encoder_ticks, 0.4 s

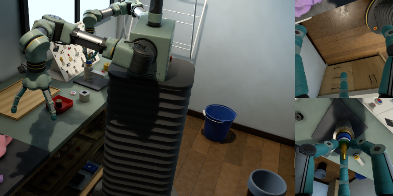R joints 96 67 -107 111 -120 93 -66, 432 -373 974, 0 0 -100, -14 -99 0, 25, tips 0 -21 147, 18 10 146, -18 11 147. L joints 101 -4 80 110 -64 -118 22, 348 492 1138, 0 0 -100, 0 -100 0, 142, tips 0 82 147, 71 -41 147, -71 -41 147. Torso joints 437. Base. Camera -110 1422 1786, 7 -86 -50, -98 -15 11
3135,2805,834,3312,677,3111,1301,25,0,-21,147,18,10,146,-18,11,147,3200,2005,2958,3296,1319,700,2303,142,0,82,147,71,-41,147,-71,-41,147,437,0,0,2048

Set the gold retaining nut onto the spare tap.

3170,2811,839,3319,685,3152,1281,38,0,-30,147,26,14,146,-26,15,147,3200,2005,2958,3296,1319,700,2303,142,0,82,147,71,-41,147,-71,-41,147,437,0,0,2048
